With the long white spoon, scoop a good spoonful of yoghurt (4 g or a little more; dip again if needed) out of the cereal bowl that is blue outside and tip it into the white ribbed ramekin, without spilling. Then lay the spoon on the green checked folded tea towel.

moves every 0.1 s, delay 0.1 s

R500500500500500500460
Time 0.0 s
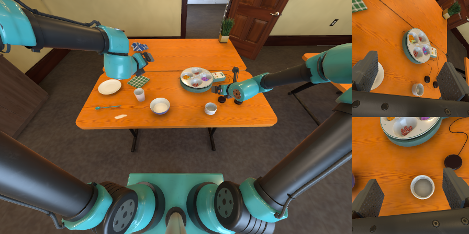C555 R570626392480562576598508519094 L462583391522546586583445508094

R500501503499500500460
R499503508499501500462
R497508519497502500500
R496512531495503500500
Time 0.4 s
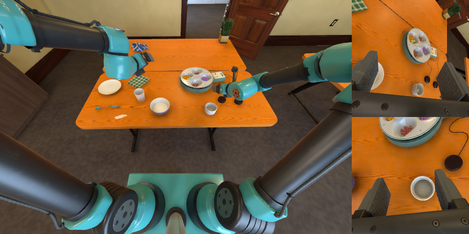C555 R570627395480563575598509518067 L462583391522546586583445508094

R494514534495503499500
R495511528496503499500
R495509524497504500500
R495508523497504500500
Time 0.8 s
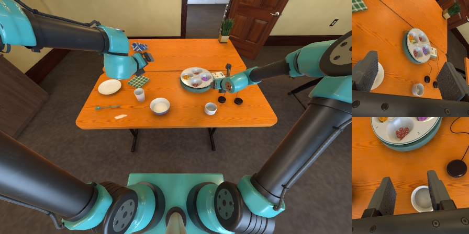C555 R567633408484568571599509513052 L462583391521546586583445508094

R496509525497503499500
R497508523498502500500
R498504513
R500501504
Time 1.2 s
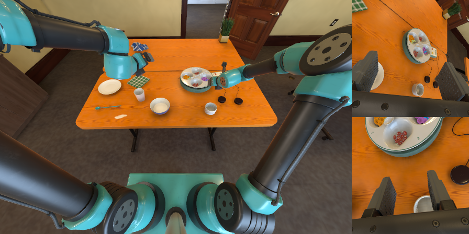C555 R565636417486571569599510509052 L462583391521546586583445508094

R501499500500500500500
R501500500
hold
hold
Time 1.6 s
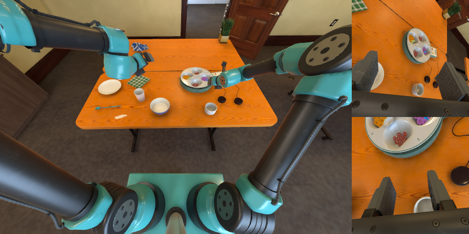C555 R566636418487571569599510509052 L462583391522546586583445508094

R498504503497500499500
R496510508494501497500
R491517519492502496500
R486522529490505495500
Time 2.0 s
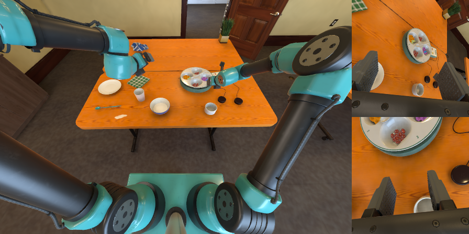C555 R564639420489575565599508507052 L462583391522546586583445508094

R480524539491508495500
R476521546495512496500
R474518548499515496500
R471515549501517495500
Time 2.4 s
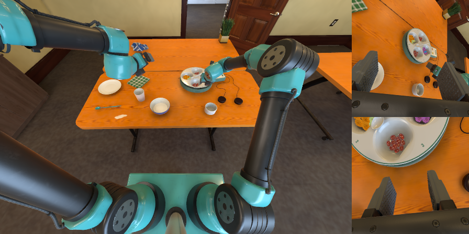C555 R556649438502582557600502493052 L462583391521546586583445508094

R467513549505520495500
R466511546508522495500
R466507541511522496500
R468504534512521496500
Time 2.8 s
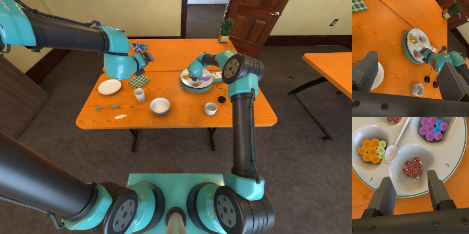C555 R542655458525577559593498464052 L462583391521546586583445508094

R477500522510515497500
R486500513507509498500
R495499506
R498500502
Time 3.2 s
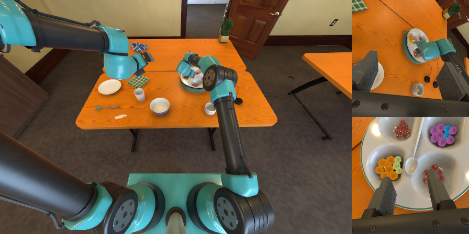C555 R533656466539569562585500447052 L462583391521546586583445508094

hold
hold
R502504504500501500493
R506508509
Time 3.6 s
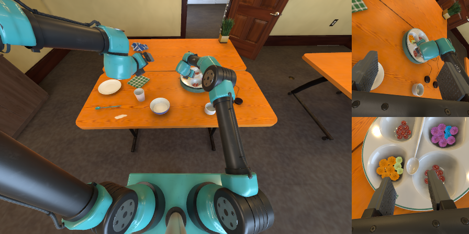C555 R533655467539568562585500447052 L462583391522546586583445508094

R511514516500501500500
R515516521500501500500
R514520522500501500500
R512518519501501500500
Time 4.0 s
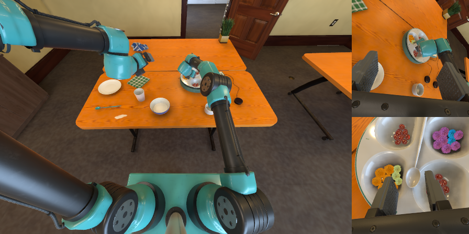C555 R539662474540569561583500445045 L462583391522546586583445508094

R508516512
R505513506
R502510503
R500507502
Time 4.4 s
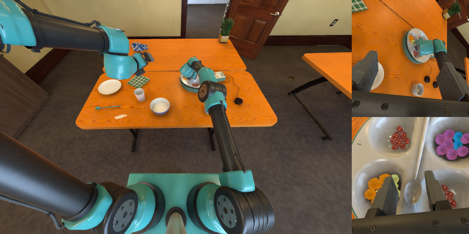C555 R542668479541568561583500444045 L462583391522546586583445508094

hold
hold
hold
hold
R500500500500500500460
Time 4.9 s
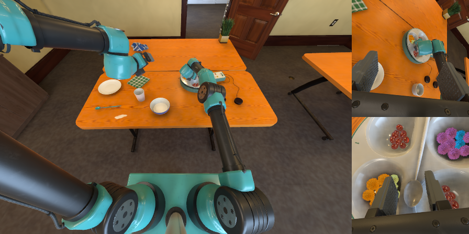C555 R542669479541568561583500444045 L462583391522546586583445508094

R500500500500500500460
R500500500500500500460
hold
hold
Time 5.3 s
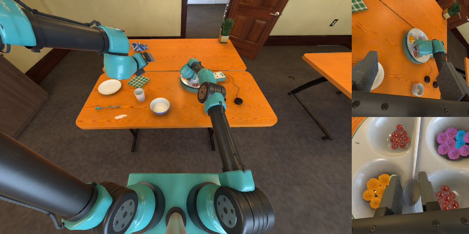C555 R542669479541568561583500444027 L462583391522546586583445508094

hold
hold
hold
R500497499 L502501501500502501460
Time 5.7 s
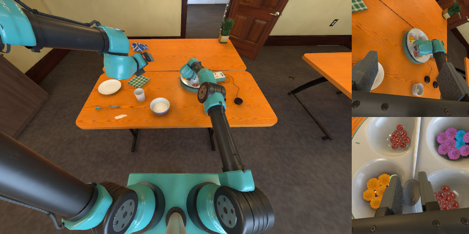C555 R542669479541568561583500444027 L462583391522546586583445508094

R500493499 L504502503501504502460
R498485497 L507504506501507504460
R495479493 L510506509501511507460
R489472487 L513509511502515509467
